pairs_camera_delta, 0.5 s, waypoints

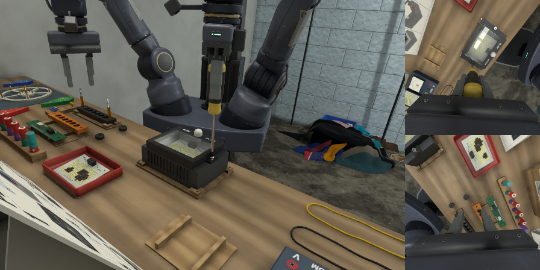R -314 -139 698, -5 90 44, -89 16 -43, 39. L 28 -88 529, -5 90 42, 18 -41 89, 29. Base. Camera 1163, 5 -90 -43

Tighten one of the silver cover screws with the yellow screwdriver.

R: position x=+0 y=+0 z=+0 rotation rx=+0.0 ry=+0.0 rz=+0.1 grip=+1 | L: position x=+2 y=+6 z=+1 rotation rx=-2.6 ry=+60.0 rz=+28.7 grip=-29 | base forward=+0 left=+0 turn_left=+0.0
